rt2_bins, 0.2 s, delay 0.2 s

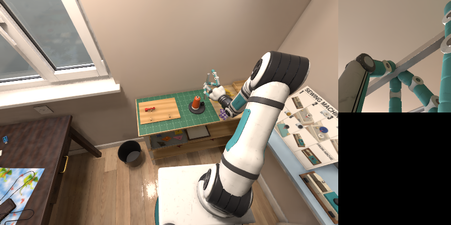R 678 -124 236, 94 34 -6, -34 93 -10, 8, tips 0 -11 143, 96 -31 142, 7 10 144, -6 11 144, -89 -29 145. Camera 16 180 838, 59 -4 -80, -7 -100 0

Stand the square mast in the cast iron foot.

0 127 127 126 129 128 127 255 128 128 128 128 128 128 128 128 128 128 128 128 128 128 128
